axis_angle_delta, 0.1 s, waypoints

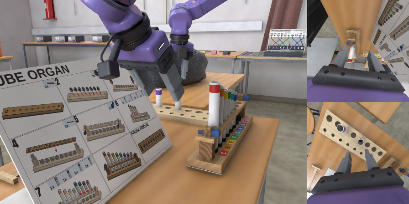R 583 -252 161, 12 -9 -99, -68 -73 -2, 42. L 380 180 216, -7 -57 -82, 99 -11 0, 62. Base. Camera 117 603 330, 54 -80 -27, -83 -55 -2

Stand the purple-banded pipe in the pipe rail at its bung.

right position: 5.6 -1.5 -1.3; rotation: -0.24 -0.21 0.95 6.9; gripper: 4.1
left position: 0.0 0.0 0.0; rotation: -0.54 0.77 -0.34 0.1
base: 0.0 0.0 -0.1
